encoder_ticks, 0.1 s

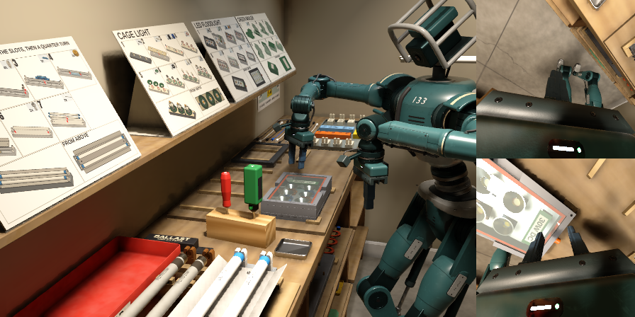R joints 95 52 -95 116 -93 89 45, 420 -213 114, 7 -6 -100, 32 -94 7, 46. L joints 98 68 -93 123 -85 93 55, 370 278 142, -1 0 -100, 0 -100 0, 0. Torso joints 404. Base. Camera 947 1518 675, -17 -94 -29, -98 19 -2
3124,2641,967,3367,991,3057,2560,46,3161,2826,994,3448,1082,3103,2672,0,404,0,0,2048

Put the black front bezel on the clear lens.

3138,2767,935,3400,959,3042,2393,46,3162,2825,995,3447,1083,3105,2673,0,403,0,0,2048
